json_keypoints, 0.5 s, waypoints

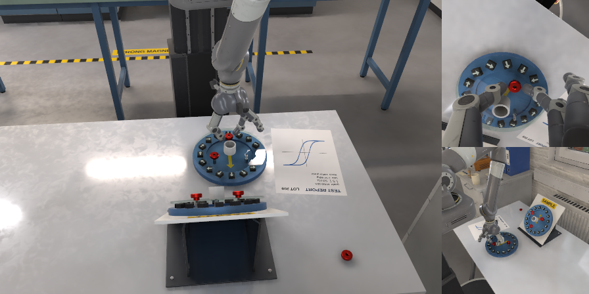R 284 34 799, 0 1 -100, -31 95 1, 30, tips 0 -29 175, 30 102 173, 0 25 177, -30 101 173. Base. Camera 1176 -184 1600, -71 15 -69, 20 98 1
{"arm": {"points": [284.7, 32.5, 919.3, 292.2, 10.1, 799.0, 276.5, 58.1, 799.6], "thumb": [0.0, -29.3, 175.4], "index": [30.3, 102.0, 173.2], "middle": [0.0, 24.5, 177.1], "ring": [-30.3, 101.5, 173.5]}, "base": [0.0, 0.0, 0.000]}

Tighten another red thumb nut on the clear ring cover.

{"arm": {"points": [284.9, 30.5, 924.9, 296.3, 10.7, 804.2, 271.2, 57.1, 805.7], "thumb": [0.0, -29.5, 176.4], "index": [30.3, 124.0, 157.7], "middle": [0.0, 26.2, 177.7], "ring": [-30.3, 123.5, 157.8]}}
